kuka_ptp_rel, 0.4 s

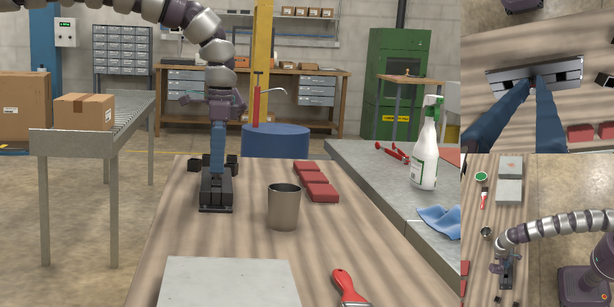R joints 5 27 -7 6 2 24 8, 719 58 967, -1 0 -100, 0 100 0, 16. Torso joints 380. Camera 709 -1291 1314, 3 98 -22, 100 -2 4

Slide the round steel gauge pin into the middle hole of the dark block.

PTP_REL {A1 -0.18, A2 -0.02, A3 -0.06, A4 -0.06, A5 -0.05, A6 0.10, A7 0.33}
GRIP(56.5)
